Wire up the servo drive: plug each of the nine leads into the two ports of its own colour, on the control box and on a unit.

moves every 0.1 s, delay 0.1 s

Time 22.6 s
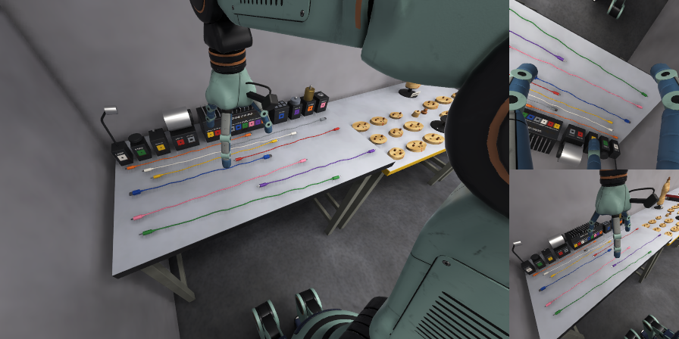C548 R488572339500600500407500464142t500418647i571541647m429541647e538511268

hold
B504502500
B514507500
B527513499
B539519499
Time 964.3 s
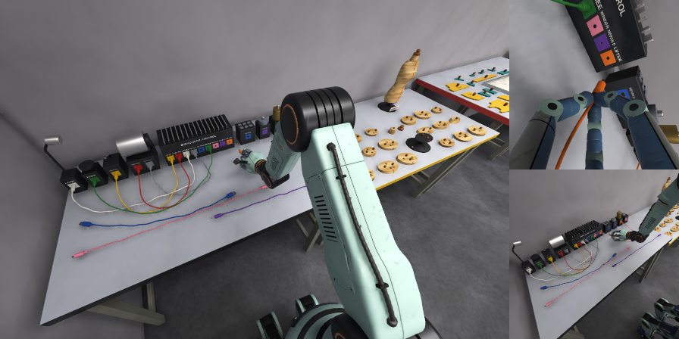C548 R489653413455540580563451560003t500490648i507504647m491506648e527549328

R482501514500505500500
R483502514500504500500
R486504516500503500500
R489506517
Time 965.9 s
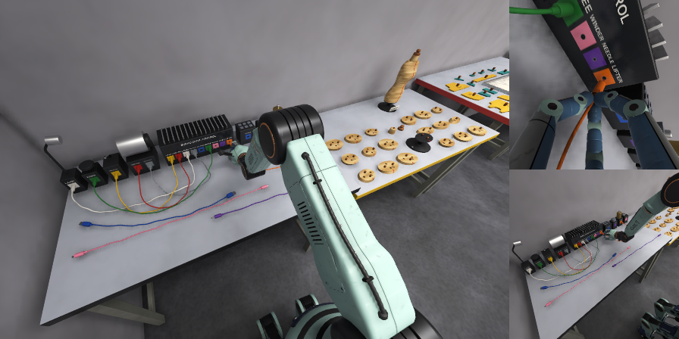C548 R476656427464539585569450552003t500490648i507504647m491506648e518558330

R498500500
R498501501501501500500
hold
hold
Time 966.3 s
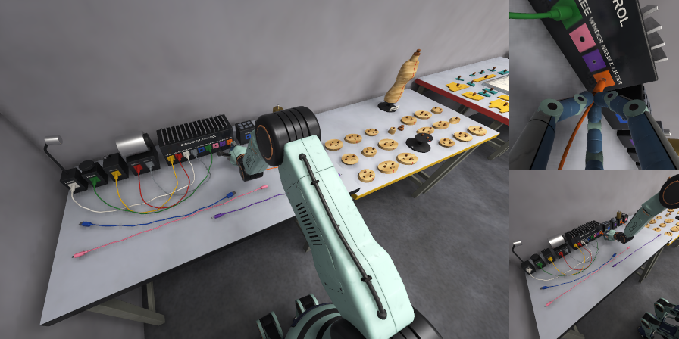C548 R475656427465537586570449550003t500490648i507504647m491506648e516559330

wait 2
R500500501
R500500502
R500500503
R500499503
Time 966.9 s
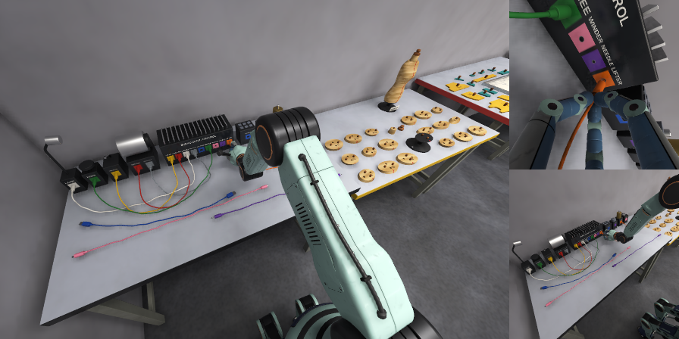C548 R475656427465537586570449550003t500490648i507504647m491506648e516560330

R499499503
hold
R499499502t500503499
Rt500504498
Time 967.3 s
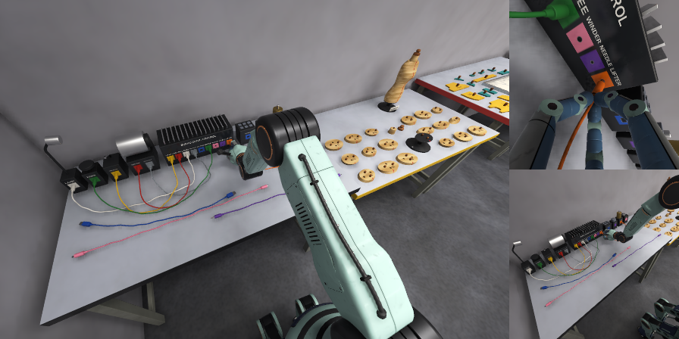C548 R475656428465537586570449550003t500490648i507504647m491506648e516560330

Rt500505497m502498499
Rt500506496m504496498
Rt500506496m505495497
Rt500507496m506493497
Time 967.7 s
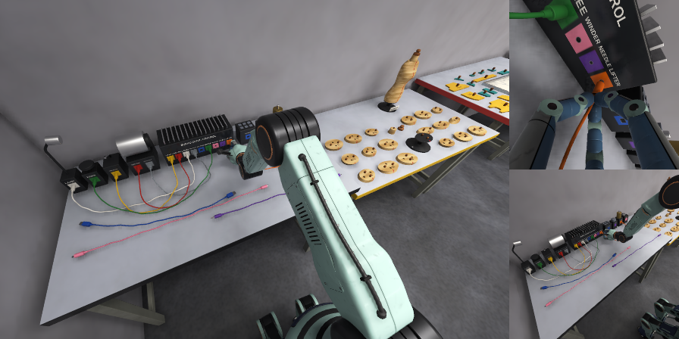C548 R475655428465537586570449550002t500492646i507504647m492506647e516560330

R499501501m507492496
R499501501501500501500
R499500501501499501500t500508497m507491495
R500501502501499500500
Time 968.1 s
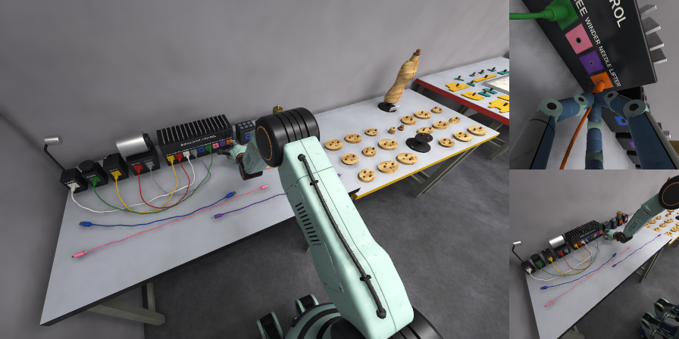C548 R475656429465536586571450550001t500492646i507504647m493505647e516560330

hold
R499501502502500501500
R498501502502499501500
R497501502
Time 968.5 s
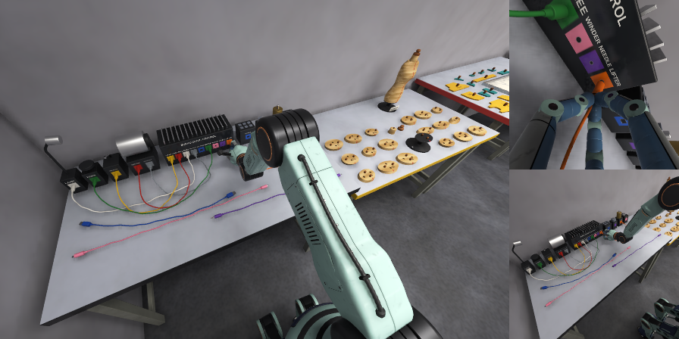C548 R475656429464534587571449549001t500492647i507504647m493505647e516561331

R498500503501500500500
R498500503502500501500
hold
R498500503
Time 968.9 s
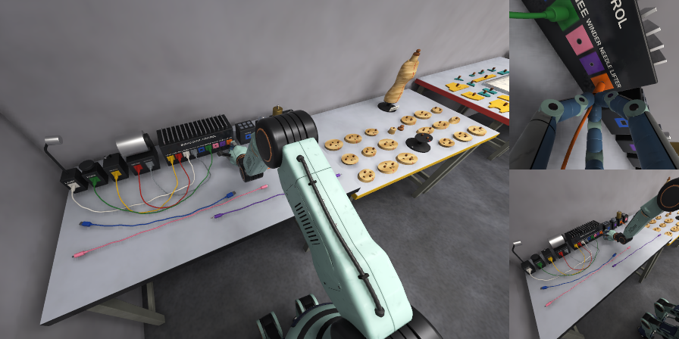C548 R475656429463533587571449549001t500492647i507504647m493505647e516562331

hold
hold
R498499503502499501500t500499500m501498499
R499499504503499501500
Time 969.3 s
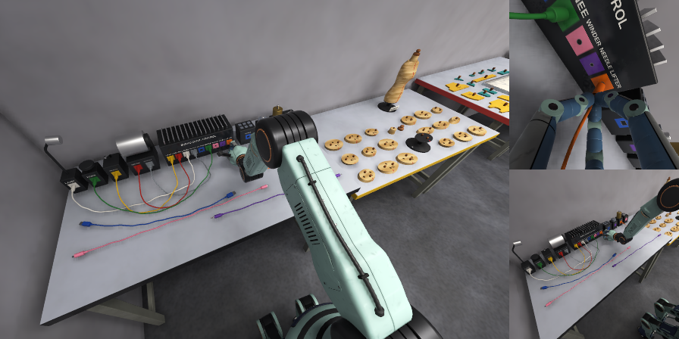C548 R474656429463532587571449549001t500492647i507504647m493505647e516563332

R499500505503499501500i499499499m502497498
R499500504503499501500t500502499m503496497
R499500504503499501500t500504499m505496497
R499500504504500502500t500505498m506496497
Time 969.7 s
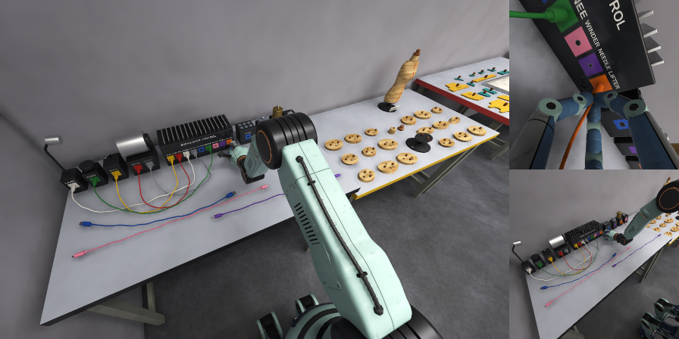C548 R474656429461528588571448548002t500490647i507504646m492504646e516564332

R499500504504500502500
R498500504503499501500
R498500504503499501500
R498500504504499502500
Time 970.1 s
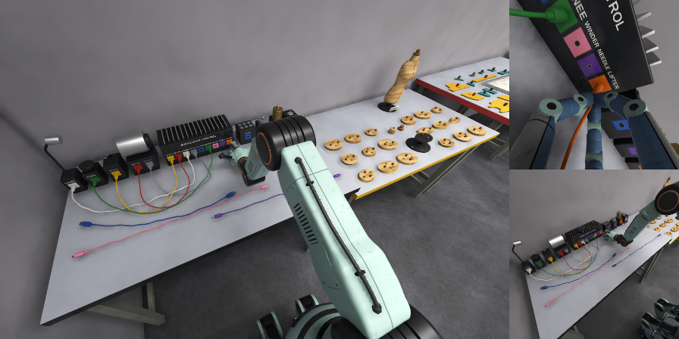C548 R474656429460524589571447546002t500491647i507504646m492505646e516566333

R498499505504500502500
R498499505503500501500
R498500505t500502500i501500501m502499500
Ri501501501m503498500
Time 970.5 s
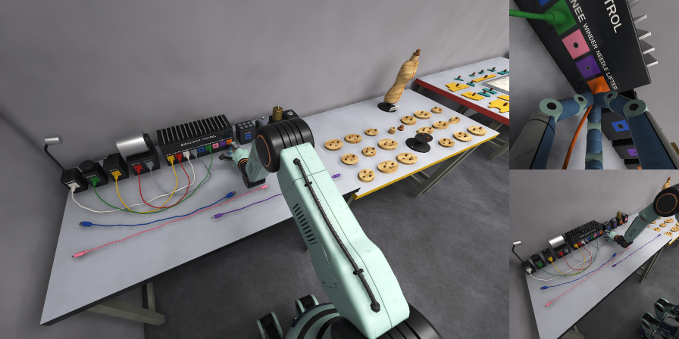C548 R474656430459519589572447544002t500491647i507504646m492505646e516569334

Rt500503500m504497500
Rt500504499m506495499
R499500504501500500500t500505499m508493498
Rt500506497i499499499m509491495
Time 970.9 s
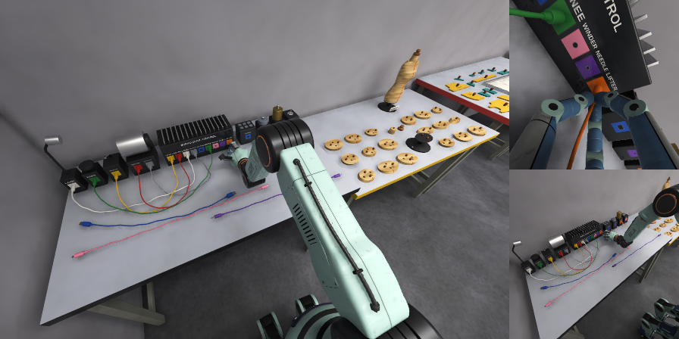C548 R474656430459519589572446544003t500491648i507505647m492506649e516569334

hold
hold
Rt500501499m501498497
R499499503t500502498i499500500m500498497
Rt500504497m499498497
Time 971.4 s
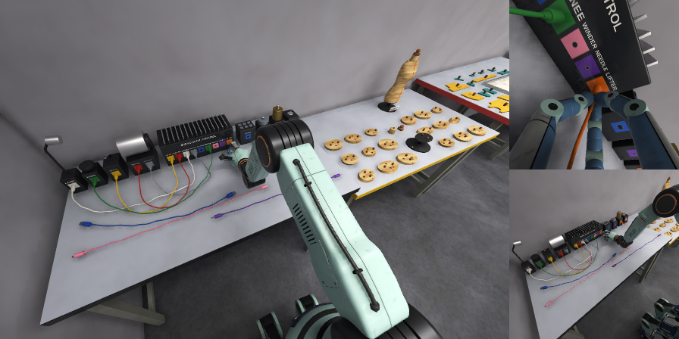C548 R474656430459518589572446544003t500491647i507504647m492506649e516569334

R499500503t500505496i499500500m502495495
Rt500506497m505493495
R499501503t500506498m508492496
hold
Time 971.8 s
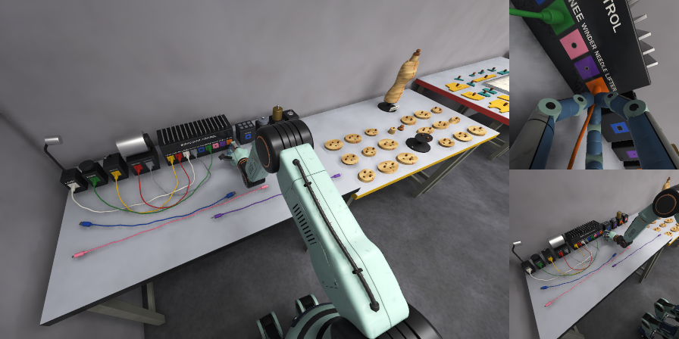C548 R474656431459518589572446544003t500491646i507504646m490506646e516570334

R498501503
R498500504t500501500m503498500
Ri500499500m505497500
R498499505t500502500m508495499
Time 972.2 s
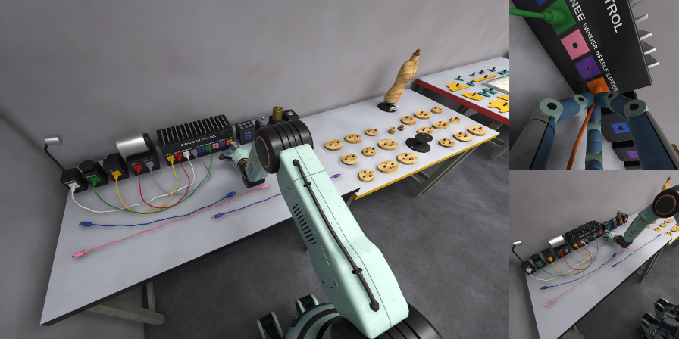C548 R474656431459518589572446544003t500491647i507504646m491506647e516570334

R498498505t500504499m510494497
R498498505t500506499i501499501m511493495
R498498505t500507497i500500501m512492492
R499499506
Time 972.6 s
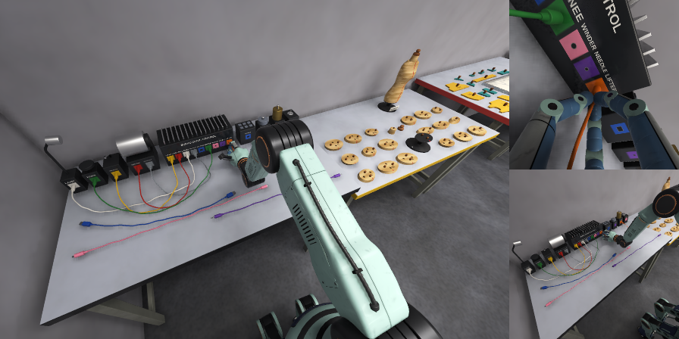C548 R474656431459518589572446544003t500490648i508503647m492505649e516570334

R499499506
Rt500502497i498501499m500498497
R498500505t500504497i497502499m499497497
R498501505t500505496i497503499m499497497
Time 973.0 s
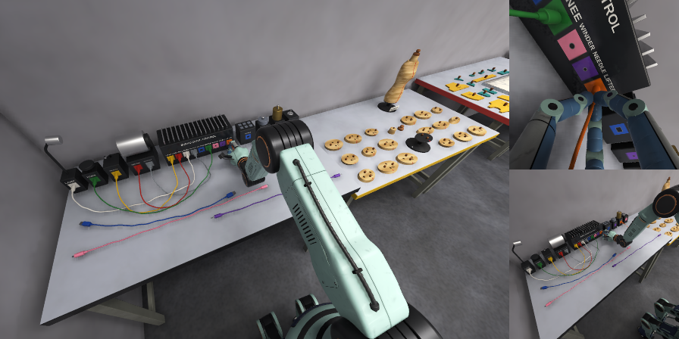C548 R474655432459518589572446544002t500490648i508503647m493505648e516570335

R498502505t500507496i497504499m502495496
R498501505t500508496i498505500m505494496
R498501504t500509497i499505502m509492497
hold
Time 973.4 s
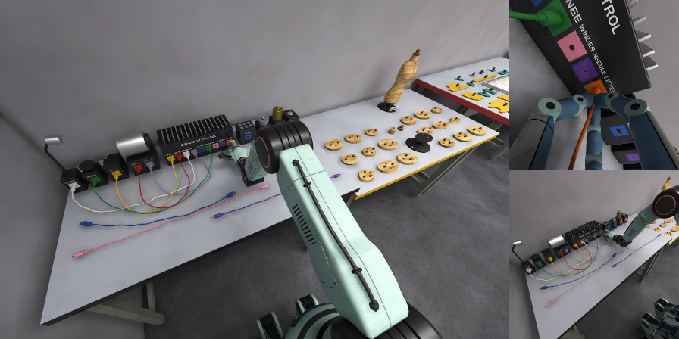C548 R473656432459518589572446544003t500491646i506504645m490506646e516570335

R499500505
Rt500500501i501499502m506497499
Ri502498502m508496497
Rm511494495
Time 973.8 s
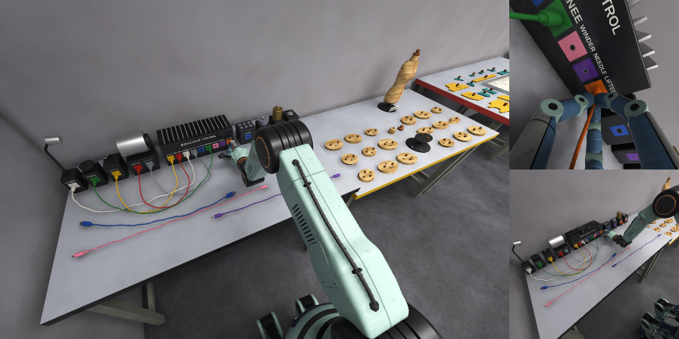C548 R473656432459518589572446544002t500492647i506504646m490506648e516570335

Rt500502499i503499503m512493494
Rt500504497i503501503m514493492
Rt500507495i503502503m514493491
R497501506
hold
R497500506t500504499i500503500m501499499
R497500507t500506499i501505499m502499498
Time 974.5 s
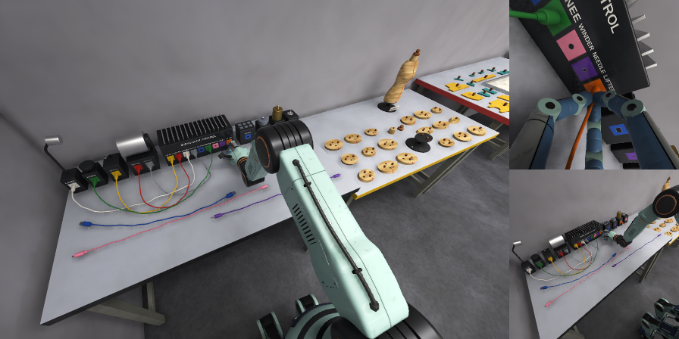C548 R473655432459518590572446544002t500489647i507502647m492504647e516570335

Rt500509498i501507499m504498497
R498501507t500511497i502508501m507497497
Rt500511496i503507503m509495496
R499500508t500510495i501505504m511492496
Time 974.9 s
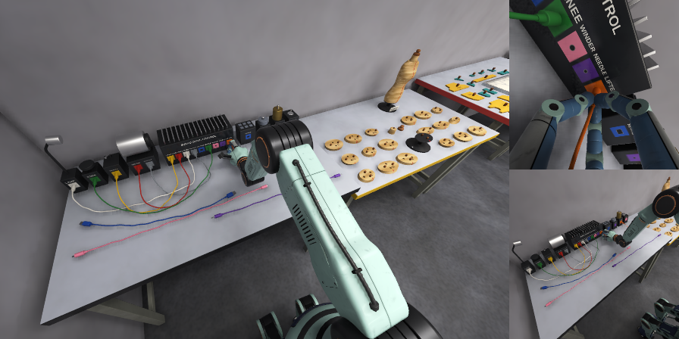C548 R473656432459518589572446544003t500492648i507505645m491507647e516570335

R499501508
R498499508t500498498i497490499m503494498
Rt500497497i495484496m503492497
Ri493481493m504490496
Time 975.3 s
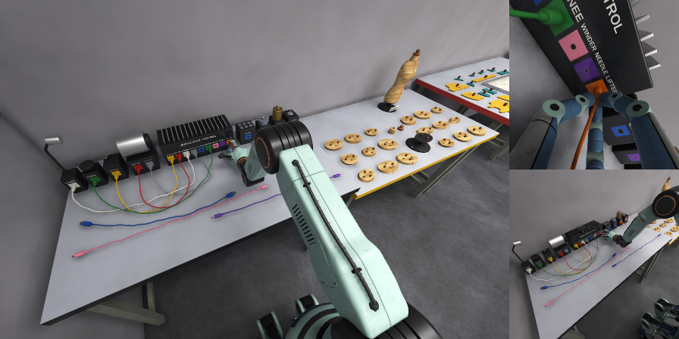C548 R473656432459518589572446544005t500492647i509509649m492506647e516570335

Rt500503498i492482492m506492497
R497501506t500509498i491485491m508495497
Rt500514498i491489491m509499498
hold
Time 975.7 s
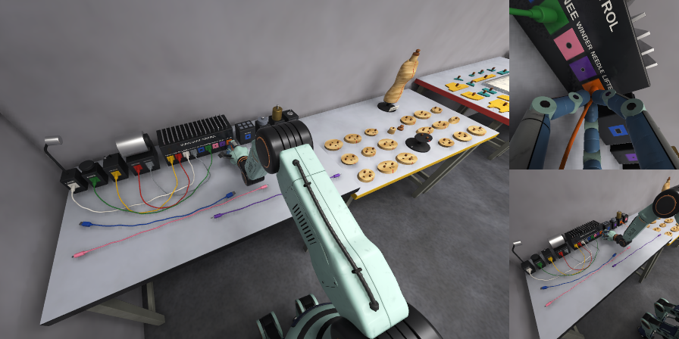C548 R473655433459518590572446544005t500485647i508501647m491500646e516570335

Ri498505500m502504500
Ri497512501m504503498
Ri496515501m505501497
R499500508i495516501m507498496
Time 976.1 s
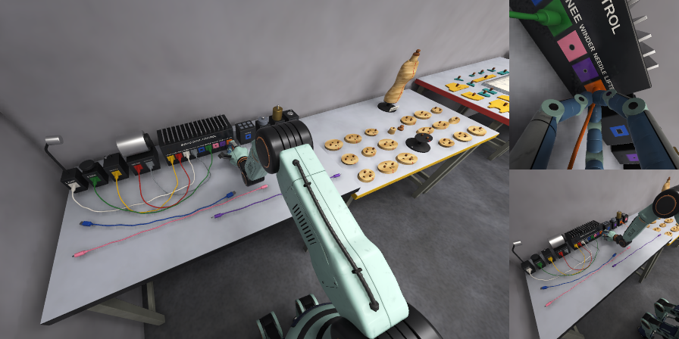C548 R473656432459519589572446544003t500492648i508502646m491507648e516570335

R500500507i494516502m509493495
R501499506t500507497m511489494
R502500504
R502499501i503486498m503493499
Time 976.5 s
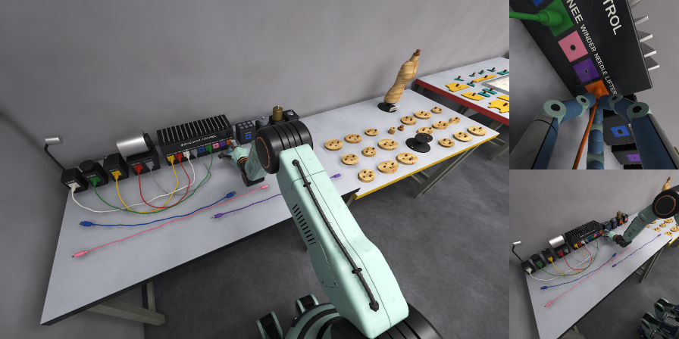C548 R473656432459518589572446544008t500493647i504516648m491508647e516570335

R502499501i504485499m504490498
R502499501m506488496
Ri502490498m508486494
R501500501i501489497m511485492
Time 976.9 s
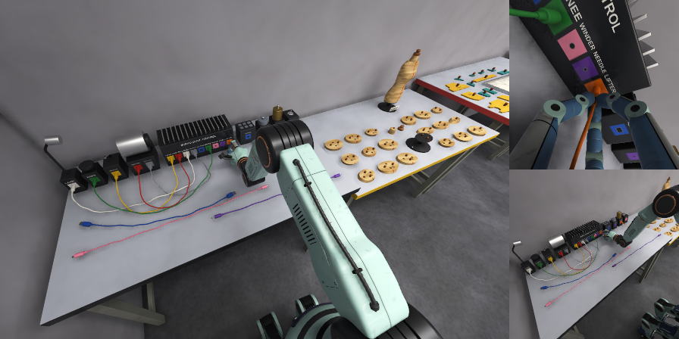C548 R474656432459518589572446544004t500492648i507507647m491506649e517570334

Ri501488497m512485490
hold
Rt500495499i508507500m494503500
Rt500489498i506510500m490506500
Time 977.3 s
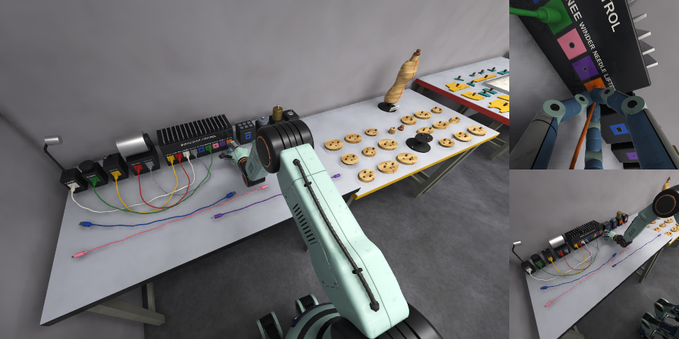C548 R474656432459518589572446544004t500491649i510496645m491504648e517570334

Rt500489498i507508500
Rt500487499i509507501m493505501
Rt500496500i506505501m499501500
Rt500501500i503505501m501500499
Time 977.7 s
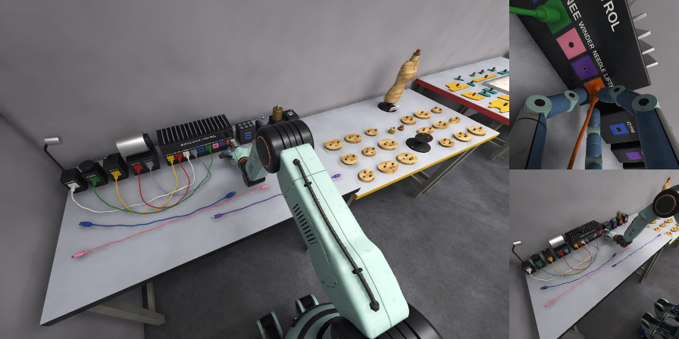C548 R474656432459518590572446544024t500479647i517505645m482509648e517570334

hold
Rt500503500i499502501m501500499
hold
hold
R500496499
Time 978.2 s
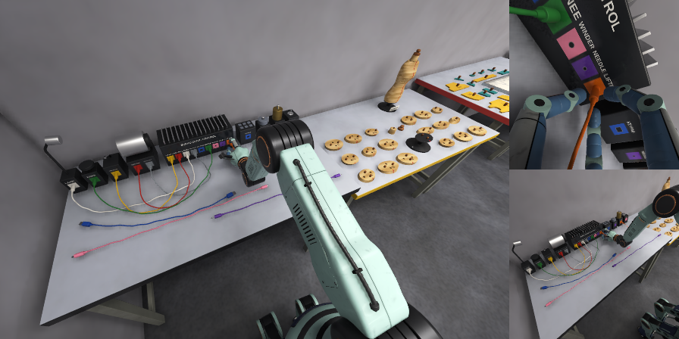C548 R474656432459518589572446544025t500480647i520511647m483509647e517570334

R500491496
R502483492
R504476488498500501500
R508471484493501503500
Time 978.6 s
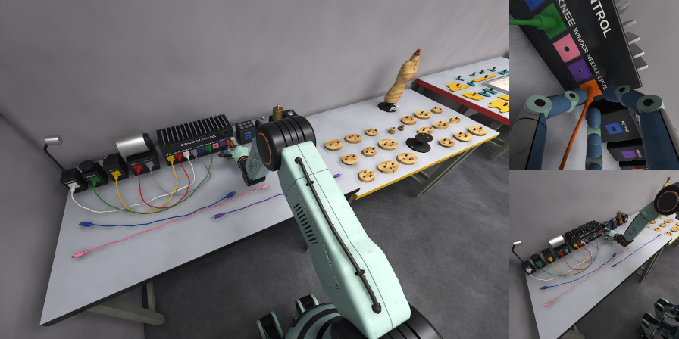C548 R479655428460518590572446543025t500481647i520511647m483509647e521569331

R512472480488503504500
R517478483486505504500
R522485489486507505500
R526489494486508505500
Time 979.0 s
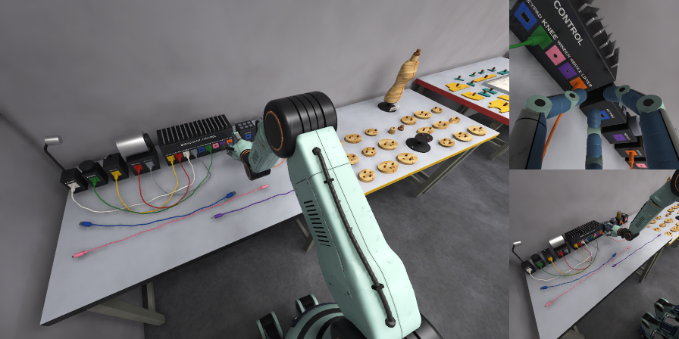C548 R480641422462529588576457548025t500481647i520511647m483509647e521548325

R528491496486509505500
R528491496487510505500
R528492496488510505500
R529493496488510505500
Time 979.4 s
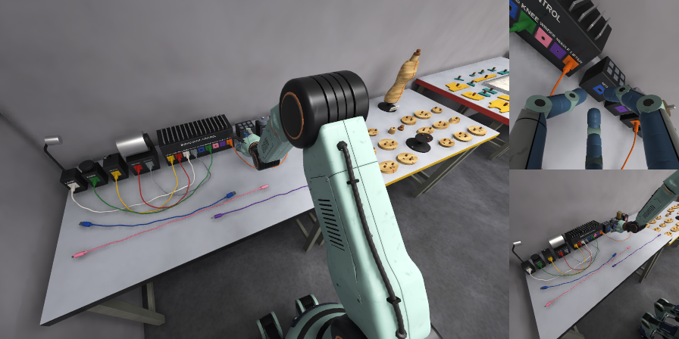C548 R492637420470544585586473544025t500481647i520511647m483509647e526538319

R530495496488511506500
R529498495489511505500
R529499494489511505500
R528500493489511505500
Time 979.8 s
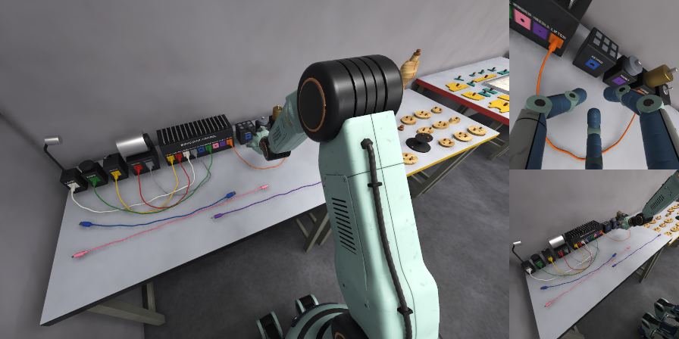C548 R505635417479556580593487533025t500481647i520511647m483509647e532532315

R529502492489511505500
R530501493489512505500
R530501494490512505500
R530501494490513505500
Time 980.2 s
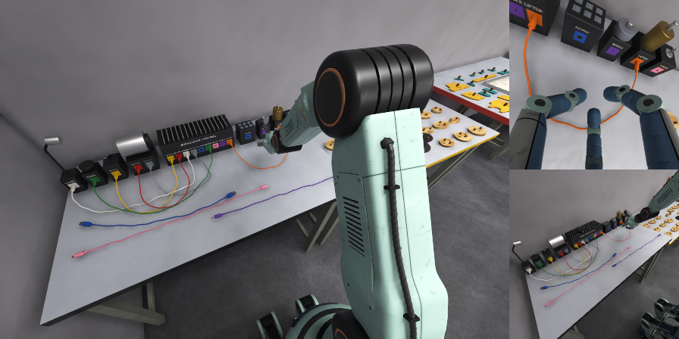C548 R518636414487568573598499518025t500481647i520511647m483509647e536528312

R530502494490513505500
R530503494491513504500
R531503494491513504500
R532503494491513505500
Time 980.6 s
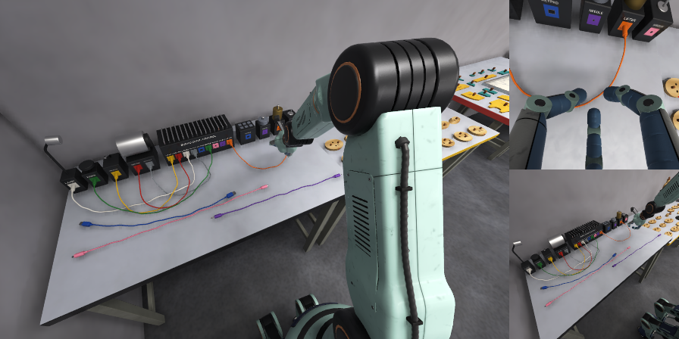C548 R531637411495577564600509498025t500481647i520511647m483509647e540526311

R533503494491513505500
R533503493492513504500
R532504491492514504500
R531504491492514504500
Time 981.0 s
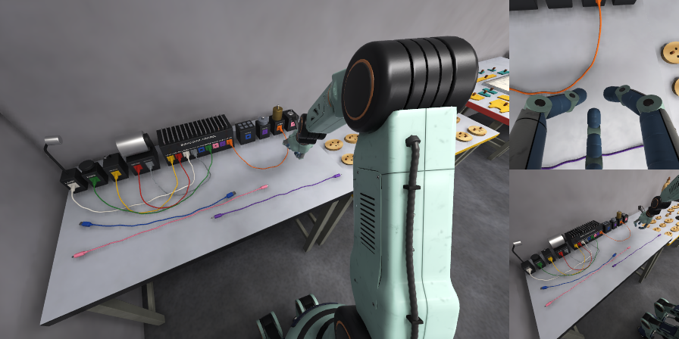C548 R545638408500584554596514477025t500481647i520511647m483509647e544526311

R530504492492514504500
R529504493492514504500
R528505494492514504500
R528506494492514504500
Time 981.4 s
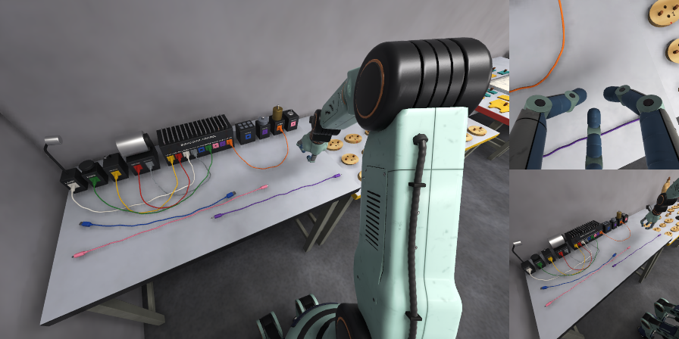C548 R559640404505590542588517455025t500481647i520511647m483509647e549526312

R529507493492514504500
R528507492492514504500
R529506491492514504500
R530507490493514504500
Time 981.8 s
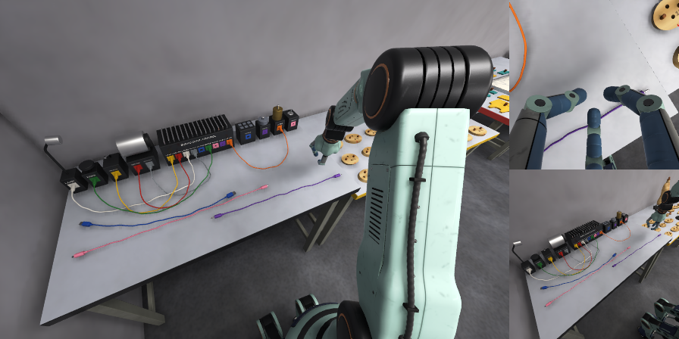C548 R571643400506595530575515435025t500481647i520511647m483509647e554529315

R530509488493514504500
R530510488492514503500
R529513490492514503500
R526518491492513504500
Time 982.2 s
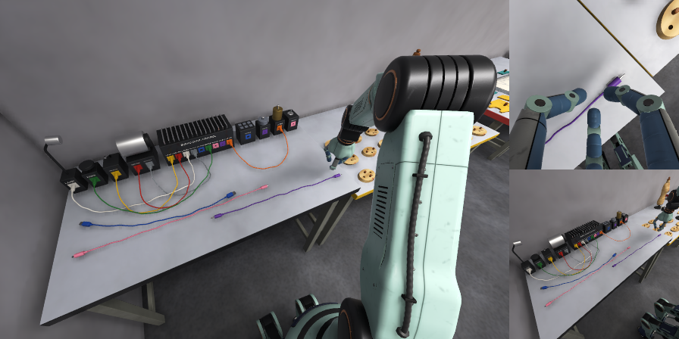C548 R584647395506598518558511420025t500481647i520511647m483509647e560533318

R521521492492512504500
R513522495492510503500
R505521499493507503500
R502516501496504502500
